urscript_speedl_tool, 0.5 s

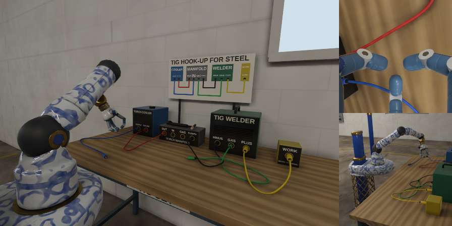R -296 262 995, 49 86 14, -85 51 -15, 22, tips 0 -19 132, 17 10 132, -16 10 132. Base. Camera 1216, 0 15 99, 100 -2 0

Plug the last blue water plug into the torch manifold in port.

speedl(in_tool([0.181, 0.076, -0.015, 0.02, 0.66, 0.94]), a=5)
rq_move(215)
set_thumb([0.000, 0.000, 0.000])
set_index([0.000, 0.000, 0.000])
set_middle([0.000, 0.000, 0.000])
set_base([0.000, 0.000, 0.000])
